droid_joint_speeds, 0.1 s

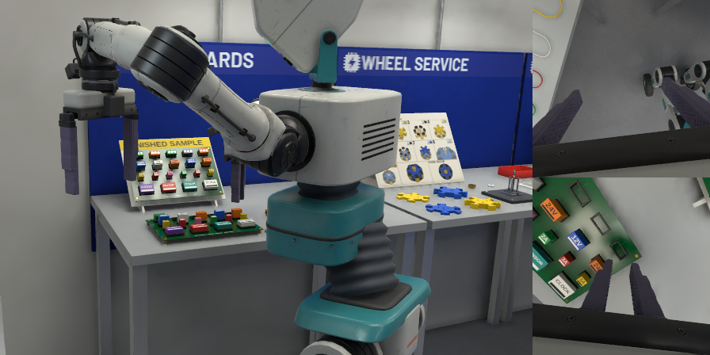R joints 89 54 -92 96 89 -87 27, 487 -296 71, 1 0 -100, 26 -97 0, 28. L joints 13 118 7 118 124 -94 27, 309 391 270, 0 0 -100, 0 -100 0, 128. Torso joints 302. Base. Camera -524 1145 529, 52 -82 -22, -84 -54 3

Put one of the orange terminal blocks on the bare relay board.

[0.13, 0.68, -0.19, 0.37, 0.03, 0.06, 0.44, 0.78, -0.01, 0.00, 0.00, 0.00, -0.01, 0.00, 0.00, 0.00, 0.002, 0.000, 0.000, 0.00]
